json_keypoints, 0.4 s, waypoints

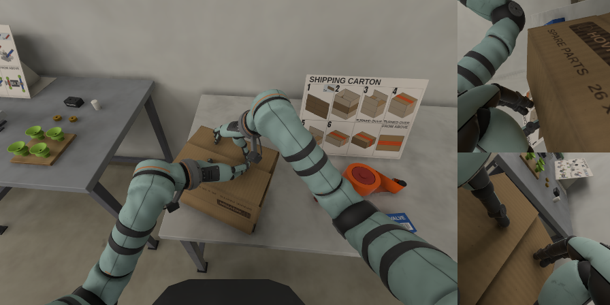R 487 -9 207, 19 -9 -98, 49 87 2, 81, tips 23 -13 101, 19 89 104, 4 90 105. L 421 3 212, 79 -24 -57, 18 97 -15, 81, tips 6 9 103, 18 -89 104, 4 -89 105. Base. Head 0 45. Camera 119 1 620, 64 0 -77, 0 -100 0
{"right": {"points": [464.5, 0.9, 324.9, 461.9, -53.2, 206.6, 511.5, 34.3, 208.3], "thumb": [22.8, -13.0, 101.5], "index": [19.0, 89.4, 104.2], "middle": [3.6, 89.7, 104.9]}, "left": {"points": [326.4, 31.1, 280.5, 430.0, 51.7, 204.6, 412.0, -46.1, 220.1], "thumb": [6.0, 8.7, 103.0], "index": [17.7, -89.5, 104.1], "middle": [3.6, -89.2, 105.4]}, "base": [0.0, 0.0, 0.000], "head": [-0.001, 0.781]}

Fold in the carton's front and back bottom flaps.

{"right": {"points": [472.8, -3.8, 323.5, 470.7, -57.4, 205.0, 520.3, 30.1, 207.2], "thumb": [17.7, -6.6, 103.4], "index": [18.1, 89.2, 104.2], "middle": [3.6, 89.2, 104.8]}, "left": {"points": [332.9, -0.1, 270.1, 429.2, 49.0, 197.9, 432.9, -50.9, 204.4], "thumb": [19.6, 4.4, 105.5], "index": [17.7, -89.5, 104.4], "middle": [3.6, -89.3, 105.4]}, "base": [0.0, 0.1, 0.000]}
